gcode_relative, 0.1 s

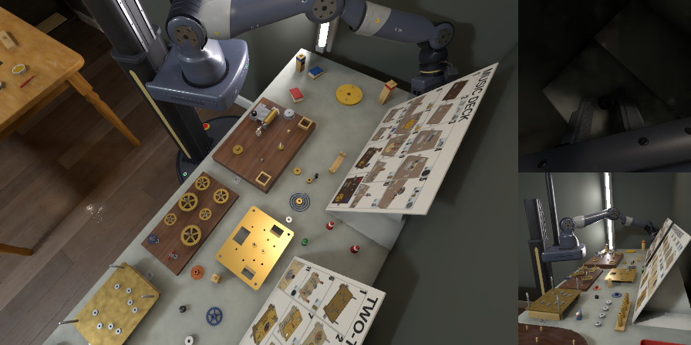R 806 43 17, 37 -43 -83, -76 -65 0, 33. Base. Camera 470 -598 720, -18 39 -90, 96 27 -8

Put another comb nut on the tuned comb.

G91 G1 X-0.4 Y-0.2 Z-0.4 A0.4 B0.4 C0.0 S32.6
